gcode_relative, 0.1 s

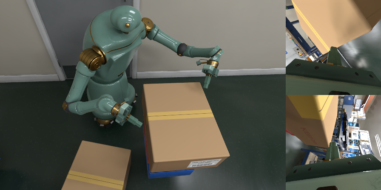R 614 -320 786, 98 15 -15, 9 34 94, 0. L 751 140 798, 27 -71 -65, 37 70 -61, 0. Camera 886 -696 1582, -37 52 -77, 77 63 6

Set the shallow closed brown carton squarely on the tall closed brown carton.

T1 G91 G1 X2.8 Y3.2 Z-1.8 A0.4 B0.3 C-0.2 S0.0
T2 G91 G1 X21.3 Y-9.2 Z-3.0 A-0.3 B0.3 C0.2 S0.0
